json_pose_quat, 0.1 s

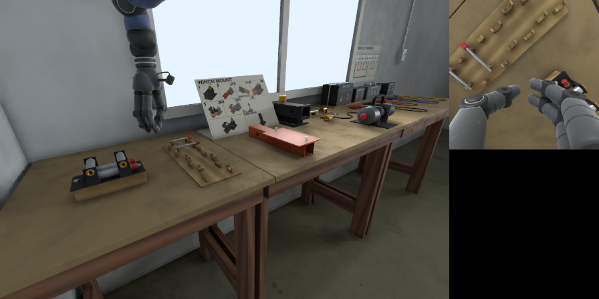R 878 156 145, -5 3 -100, -83 55 6, 13, tips 0 -18 175, 15 18 177, -15 17 178. Camera 177 155 311, 88 -30 -37, -34 -94 -5
{"arm": {"position": [0.878, 0.156, 0.145], "rotation": [0.013, 0.472, -0.881, -0.027], "gripper": 0.013, "thumb": [0.000, -0.018, 0.175], "index": [0.015, 0.018, 0.177], "middle": [-0.015, 0.017, 0.178]}}

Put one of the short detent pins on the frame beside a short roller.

{"arm": {"position": [0.913, 0.113, 0.142], "rotation": [0.010, 0.604, -0.797, -0.014], "gripper": 0.018, "thumb": [0.000, -0.021, 0.176], "index": [0.015, 0.020, 0.178], "middle": [-0.015, 0.020, 0.179]}}
